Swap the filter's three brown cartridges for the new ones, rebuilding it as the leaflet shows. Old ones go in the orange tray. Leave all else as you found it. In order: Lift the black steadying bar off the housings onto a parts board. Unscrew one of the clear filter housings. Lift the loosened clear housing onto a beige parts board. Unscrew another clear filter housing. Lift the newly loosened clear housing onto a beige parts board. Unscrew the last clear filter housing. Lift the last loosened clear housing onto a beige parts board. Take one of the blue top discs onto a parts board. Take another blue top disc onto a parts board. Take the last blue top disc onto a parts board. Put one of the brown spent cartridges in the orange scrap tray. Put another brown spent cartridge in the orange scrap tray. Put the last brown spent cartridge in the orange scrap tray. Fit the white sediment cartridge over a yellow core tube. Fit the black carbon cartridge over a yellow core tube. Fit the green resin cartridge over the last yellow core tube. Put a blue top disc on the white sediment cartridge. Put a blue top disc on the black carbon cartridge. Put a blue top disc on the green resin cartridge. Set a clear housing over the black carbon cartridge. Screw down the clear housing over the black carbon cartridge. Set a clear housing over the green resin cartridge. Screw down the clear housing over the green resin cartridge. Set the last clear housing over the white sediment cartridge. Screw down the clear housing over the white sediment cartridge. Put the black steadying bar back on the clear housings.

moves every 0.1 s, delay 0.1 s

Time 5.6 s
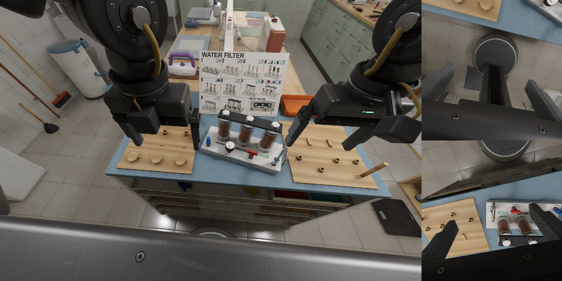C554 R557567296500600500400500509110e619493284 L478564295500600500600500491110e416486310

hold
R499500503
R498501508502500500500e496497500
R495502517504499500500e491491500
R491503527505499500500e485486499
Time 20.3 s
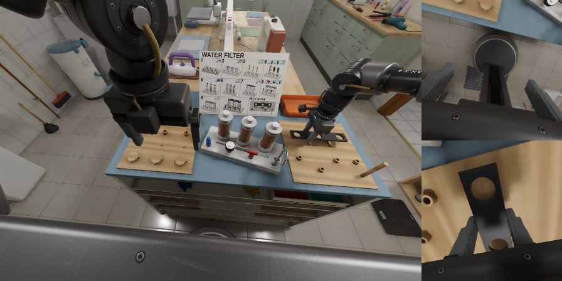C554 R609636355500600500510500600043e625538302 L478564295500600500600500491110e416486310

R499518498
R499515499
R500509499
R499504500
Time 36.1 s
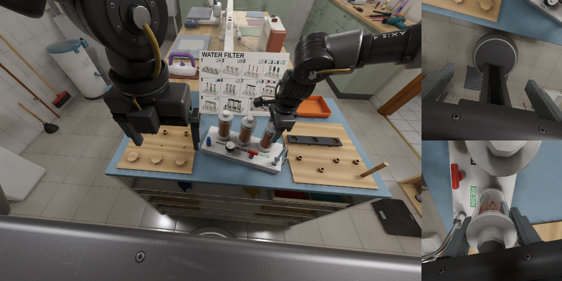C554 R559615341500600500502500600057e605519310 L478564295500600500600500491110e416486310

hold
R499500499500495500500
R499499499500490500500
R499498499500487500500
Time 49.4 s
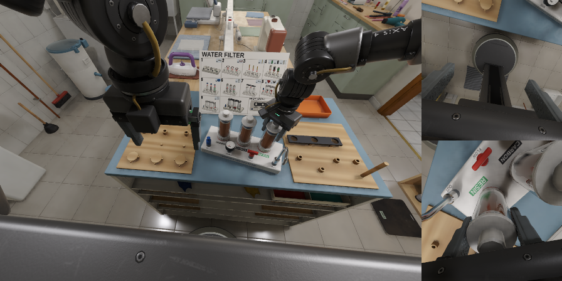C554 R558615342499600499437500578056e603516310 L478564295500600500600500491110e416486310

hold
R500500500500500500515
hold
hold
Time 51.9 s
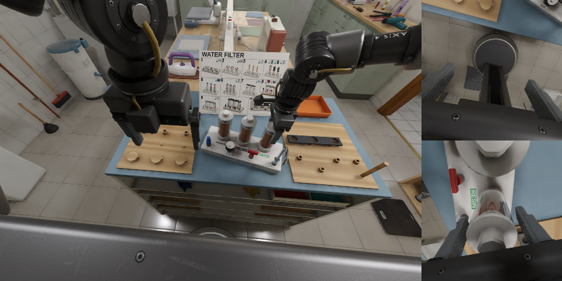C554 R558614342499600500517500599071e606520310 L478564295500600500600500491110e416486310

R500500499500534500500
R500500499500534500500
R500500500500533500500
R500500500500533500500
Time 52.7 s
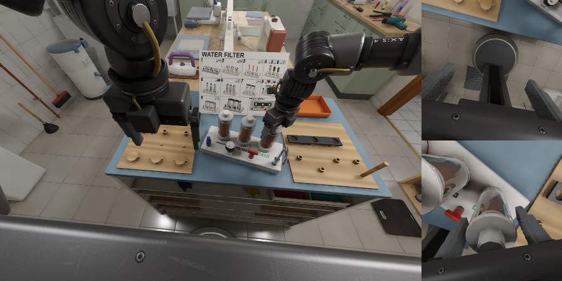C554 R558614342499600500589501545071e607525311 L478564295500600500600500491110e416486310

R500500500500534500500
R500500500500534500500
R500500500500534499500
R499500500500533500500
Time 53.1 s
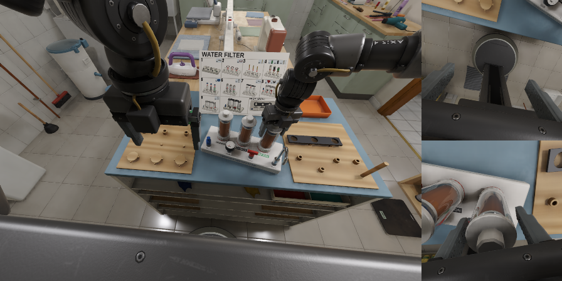C554 R558615342499600501600501500071e608527311 L478564295500600500600500491110e416486310

R499500500500533500500
R500500500500534500500
R500499500500534500500
R500499499500533500500
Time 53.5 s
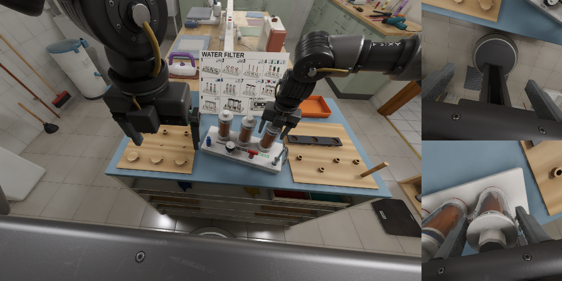C554 R558615342500600501590501455071e609529312 L478564295500600500600500491110e416486310

R500500499500533500500
R500500500499527500500
hold
R500500500500504500500
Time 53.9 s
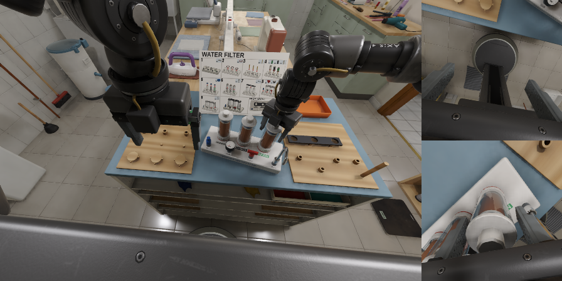C554 R558614342500600500565500424071e609531312 L478564295500600500600500491110e416486310

hold
hold
R500500500500500500500
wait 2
R500500500500500500492
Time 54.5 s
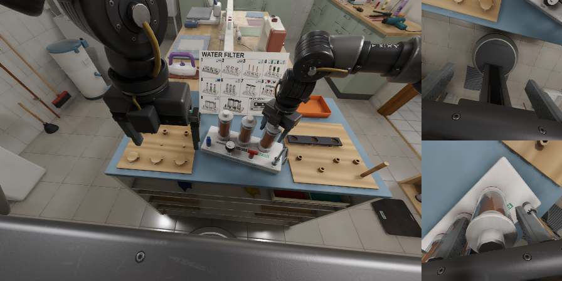C554 R558615342500600500564500423071e609531312 L478564295500600500600500491110e416486310

hold
hold
R500499500500500500492
hold
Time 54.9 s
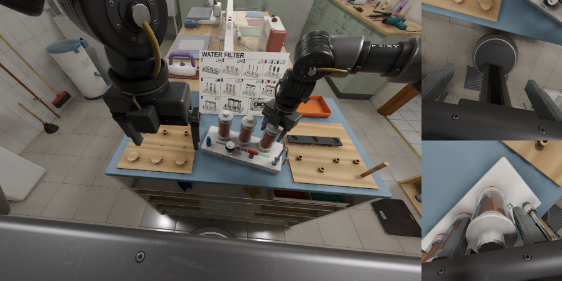C554 R558615342500600500564500423057e609531312 L478564295500600500600500491110e416486310

R500499500500500500492
hold
R500500500500500500492
hold
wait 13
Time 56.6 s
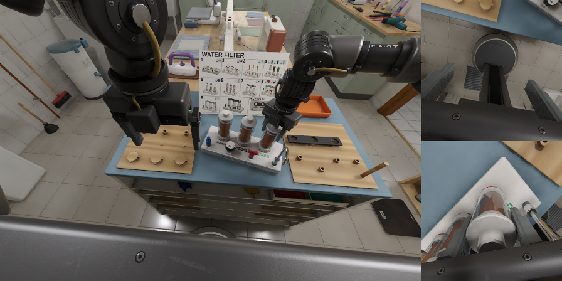C554 R558615342500600500564500423056e609531312 L478564295500600500600500491110e416486310

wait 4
R500499500500492500500
R500499500501477500500
R500499500501465500500
R500499500501460500500
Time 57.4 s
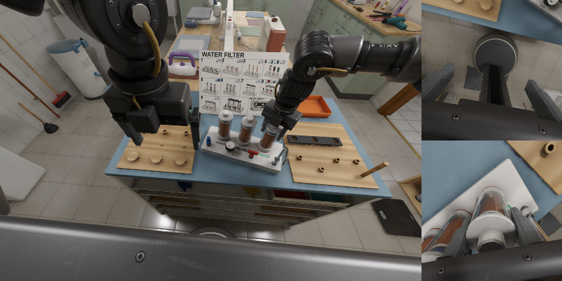C554 R558615342500600500578500437056e609531312 L478564295500600500600500491110e416486310

R500499500501460500500
R499499500501460500500
R499499500501460500500
R499499500501460500500
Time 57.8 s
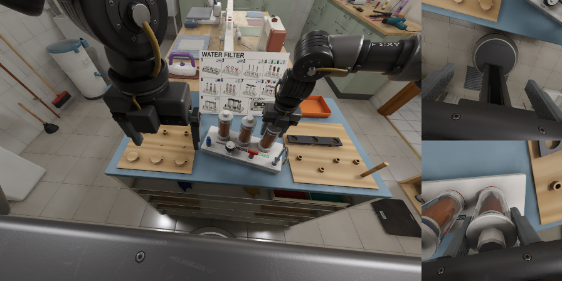C554 R558615342500600500599500487056e608530312 L478564295500600500600500491110e416486310

R499499500501460501500
R499499500501460501500
R499499500501459501500
R500499500500459501500
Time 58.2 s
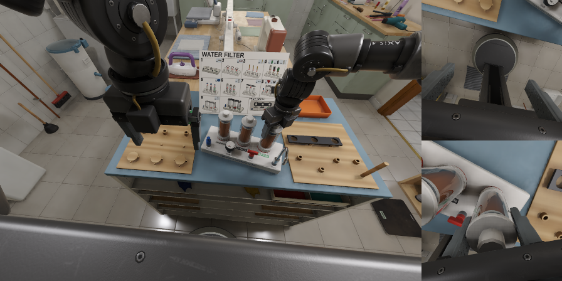C554 R558614342500600500591500541056e608528312 L478564295500600500600500491110e416486310

R500499500500460501500
R500499500500460501500
R500499500500460501500
R499499500500460501500
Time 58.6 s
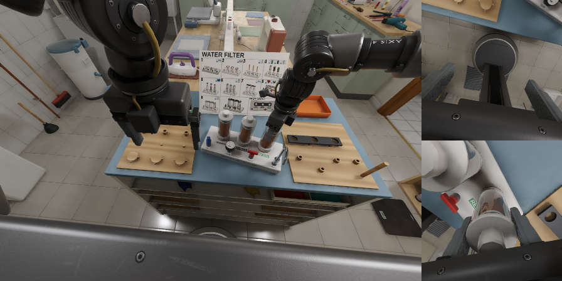C554 R558614342500600500556500583056e608527311 L478564295500600500600500491110e416486310

R499499500500461501500
R499499500500460501500
R500499500500460501500
R500499500500460501500
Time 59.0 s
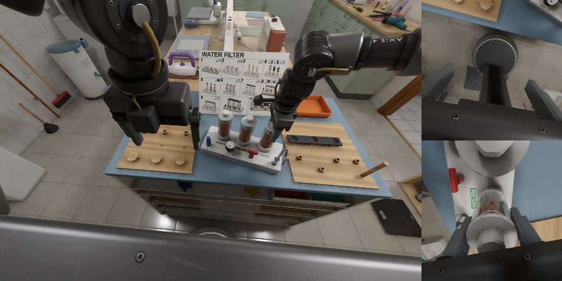C554 R558614342500600500504500600056e607525311 L478564295500600500600500491110e416486310

R500499500500460501500
R500499500500460501500
R500499500500460501500
R500499500500460501500
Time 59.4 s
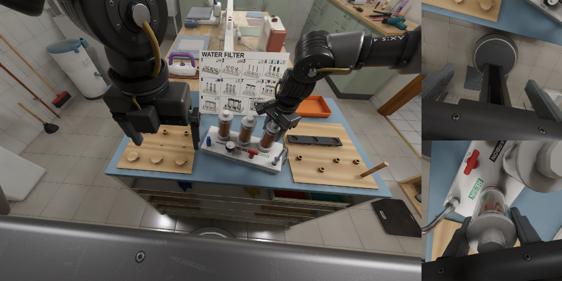C554 R558614342500600500451500587056e607524311 L478564295500600500600500491110e416486310

R500500500500468501500
R500500500500483501500
hold
hold
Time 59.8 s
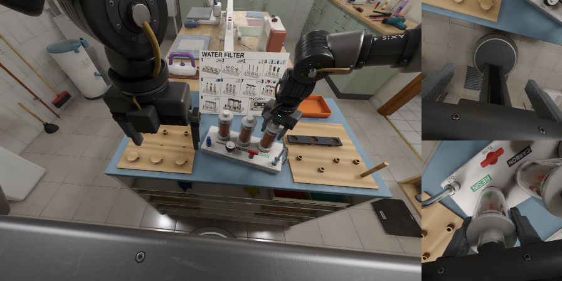C554 R558614342500600500424500565056e606523311 L478564295500600500600500491110e416486310

hold
R500500500500500500500
R500499500
hold
hold
R500500500
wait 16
R500500500500500500515
hold
hold
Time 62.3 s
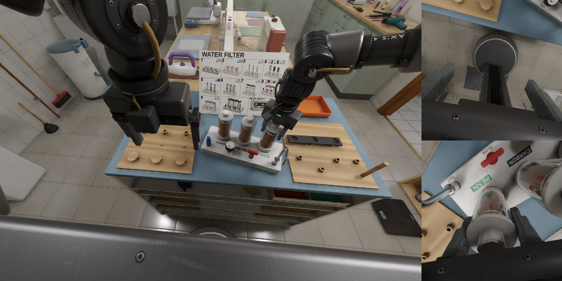C554 R558614342500600500424500565056e606523311 L478564295500600500600500491110e416486310

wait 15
R500499500
hold
hold
hold
R500500500500507500500
R500500499500519500500
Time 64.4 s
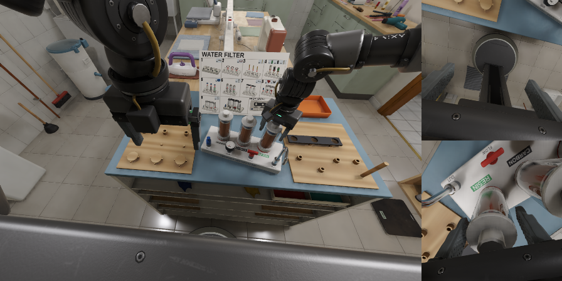C554 R558614342500600500424500565071e606522311 L478564295500600500600500491110e416486310

R500500499500529500500
R500500500500533500500
R500500500500534500500
R500500500500534500500
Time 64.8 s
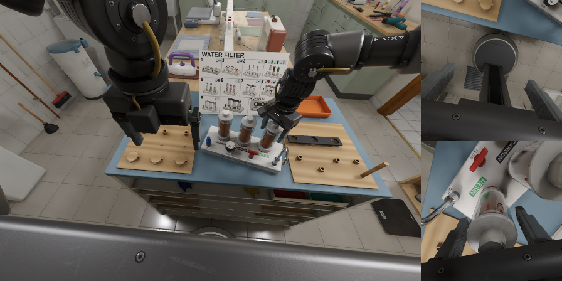C554 R558614341500600500449500586071e607524311 L478564295500600500600500491110e416486310

R500500500500534500500
R500500500500534500500
R500500500500533500500
R500500500500533500500
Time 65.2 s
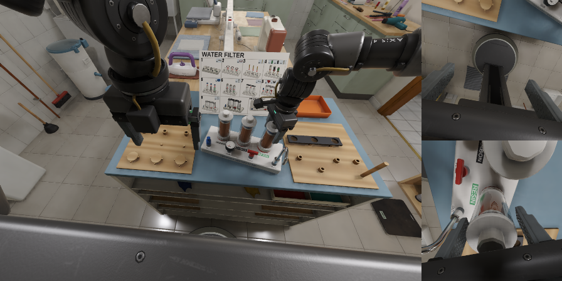C554 R558614342500600500494500600071e608526311 L478564295500600500600500491110e416486310

R500500500500534500500
R499500500500534500500
R500500500500533500500
R500499500500533500500
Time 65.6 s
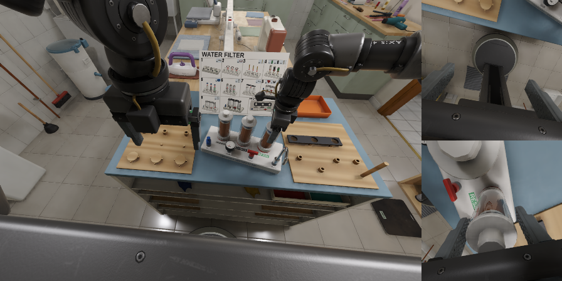C554 R558614342500600500540500592071e608528312 L478564295500600500600500491110e416486310

R500500500500534500500
R500500499500534500500
R500500499500534500500
R500500499499533500500
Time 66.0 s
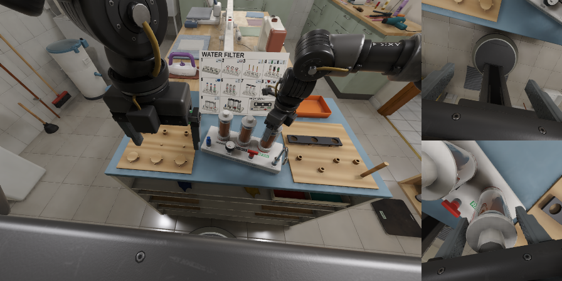C554 R558614342499600500576500565071e609530312 L478564295500600500600500491110e416486310

R500500500500533500500
R500500500500534500500
R500500500500534500500
R500500500500534500500
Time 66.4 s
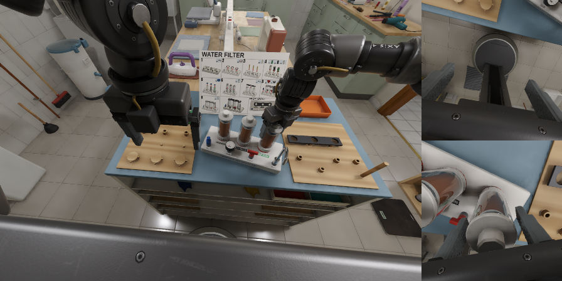C554 R558614341499600500597501524071e609532312 L478564295500600500600500491110e416486310

R500500500500534500500
R500500500500533500500
R500500500500533500500
R500500500500534500500
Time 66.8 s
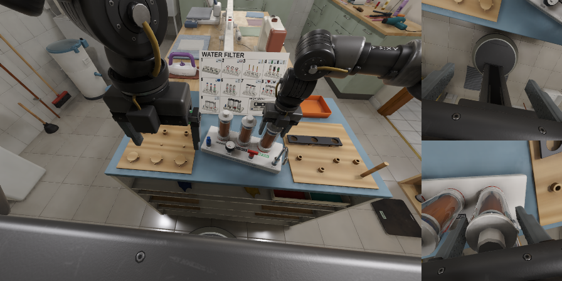C554 R558614342499600500597501477071e610534312 L478564295500600500600500491110e416486310

R500500499499534500500
R500500499499527500500
R500499500500514500500
hold
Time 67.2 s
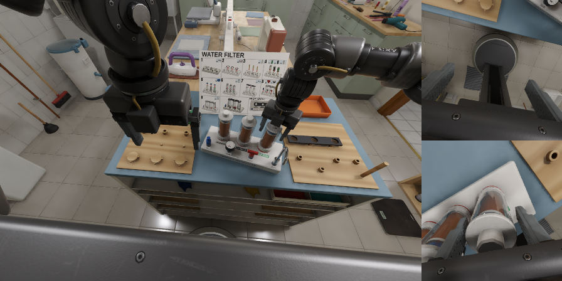C554 R558614341499600500579500438071e610536312 L478564295500600500600500491110e416486310

hold
hold
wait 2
R499500500
hold
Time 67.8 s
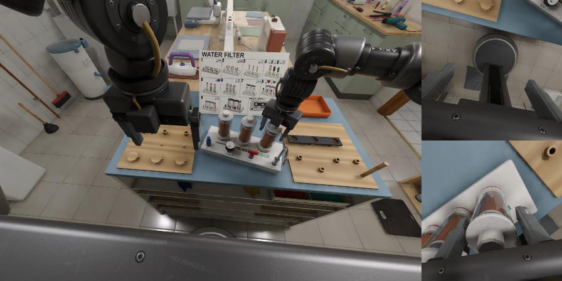C554 R558614342499600500576501436071e610536312 L478564295500600500600500491110e416486310

hold
hold
R500500500500500500492
hold
hold
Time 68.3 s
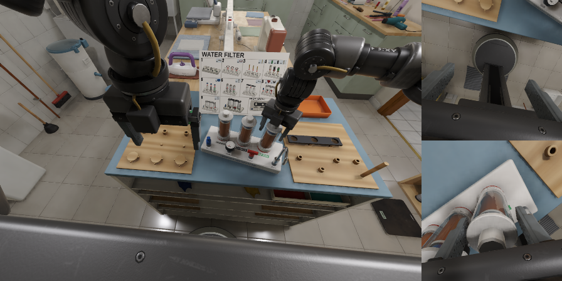C554 R558614342499600500577501436069e610536312 L478564295500600500600500491110e416486310

R500500500500500500492
hold
R500500500500500500492
hold
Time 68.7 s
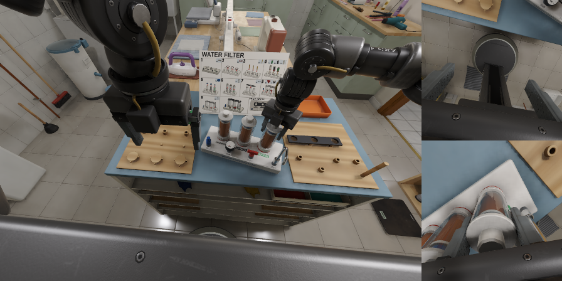C554 R558614342499600500577501436056e610536312 L478564295500600500600500491110e416486310

R500500500500500500492
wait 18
R500500500500491500500
R500500500500476500500
R500500500500463500500
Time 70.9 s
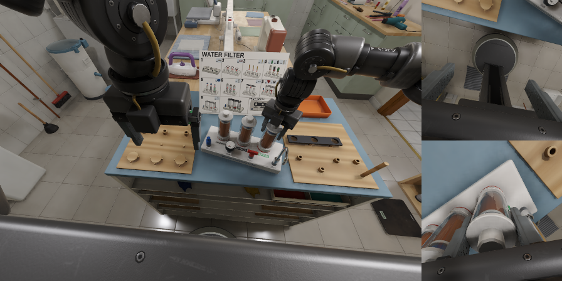C554 R558614342499600500579500438056e610536312 L478564295500600500600500491110e416486310

R500500500500458500500
R500500500500456500500
R500500500500456500500
R500500500500457500500
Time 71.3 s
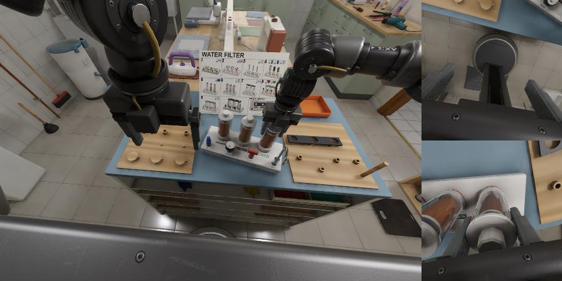C554 R558614342499600500599500488056e610535312 L478564295500600500600500491110e416486310

R500500500500456500500
R500500500500456500500
R500500500500456500500
R500500500500457500500
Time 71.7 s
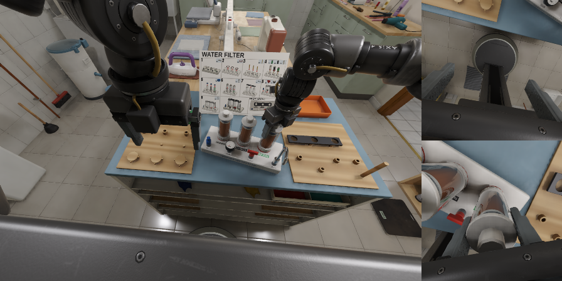C554 R558614342500600499589500546056e609533312 L478564295500600500600500491110e416486310

R500500500500457500500
R500500500500457501500
R500500500500456501500
R500500500500456501500
